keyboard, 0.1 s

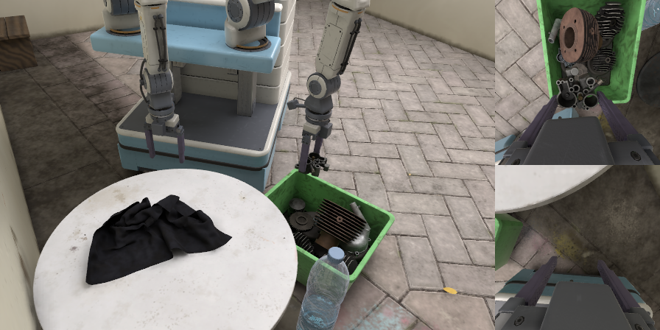R -209 675 874, 0 100 0, -98 0 21, 80. L 207 661 858, 0 100 0, -57 0 -82, 75. Camera 960, 3 62 78, 100 -4 0

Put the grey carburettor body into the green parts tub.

R> f10 L> f11 x10
